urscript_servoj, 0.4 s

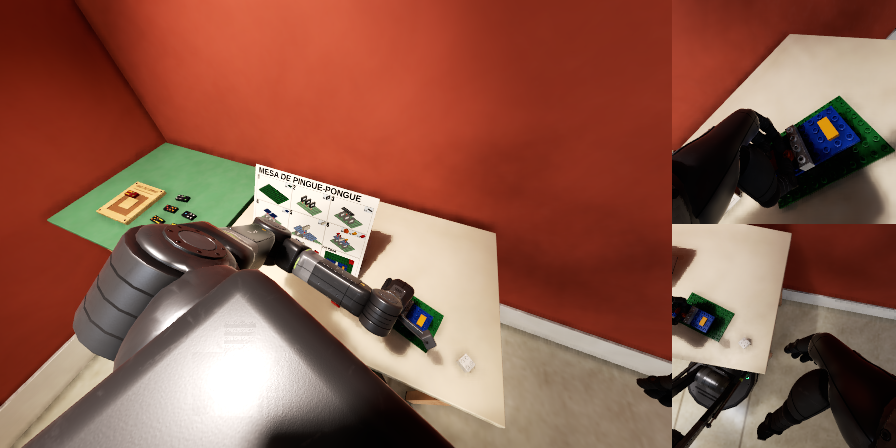R joints 68 79 -64 111 -79 85 -143, 332 -330 319, -57 29 -77, 81 8 -57, 96, tips 15 -12 123, 21 106 124, 4 106 125, -13 107 122, -28 104 102. L joints 33 30 -85 116 -4 -85 89, 324 45 66, 4 -5 -100, -100 -3 -4, 3, tips 19 -34 106, 18 -58 109, 7 -45 63, -10 -43 56, -22 -42 51. Torso joints 399. Base. Head 40 52. Camera 48 46 723, 47 40 -79, 64 -77 0
servoj([1.1841, 1.3862, -1.1155, 1.9297, -1.3835, 1.4898, -2.4988]) # right
rq_move(0) # right
set_thumb([0.015, -0.012, 0.123]) # right
set_index([0.021, 0.106, 0.124]) # right
set_middle([0.004, 0.106, 0.125]) # right
set_ring([-0.013, 0.107, 0.122]) # right
set_little([-0.028, 0.104, 0.102]) # right
servoj([0.5699, 0.5208, -1.4780, 2.0328, -0.0654, -1.4763, 1.5487]) # left
rq_move(247) # left
set_thumb([0.019, -0.034, 0.106]) # left
set_index([0.018, -0.058, 0.109]) # left
set_middle([0.007, -0.045, 0.063]) # left
set_ring([-0.010, -0.043, 0.056]) # left
set_little([-0.022, -0.042, 0.051]) # left
set_torso([0.399])
set_base([0.000, 0.000, 0.0000])
set_head([0.6969, 0.9082])

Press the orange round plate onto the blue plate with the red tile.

servoj([0.5678, 0.5186, -1.4785, 2.0236, -0.0681, -1.4695, 1.5497]) # left
rq_move(255) # left
set_thumb([0.020, -0.039, 0.103]) # left
set_index([0.019, -0.053, 0.106]) # left
set_little([-0.021, -0.042, 0.051]) # left
set_base([0.000, 0.000, 0.0003])
